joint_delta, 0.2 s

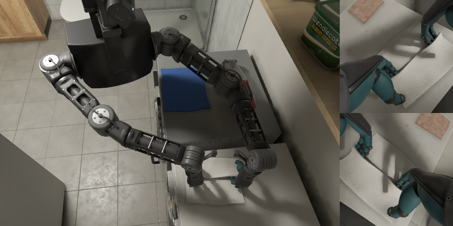R joints 84 -19 -84 32 -97 83 -117, 559 182 889, -56 21 -80, 80 -12 -59, 53, tips 15 13 124, 21 81 125, 4 80 125, -12 81 121. L joints 78 36 -70 51 81 -94 -15, 622 342 891, -55 20 -81, -68 45 58, 53, tips 15 -13 124, 21 -81 125, 5 -81 125, -13 -81 121. Torso joints 513. Base. Camera 836 -49 1873, -50 20 -84, 35 94 1

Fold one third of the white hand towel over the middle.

R517523472557464482537499t500500500i500500500m500500500r500500500 L487525524544500558507499t500500500i500500500m500500500r500501500 B500500500
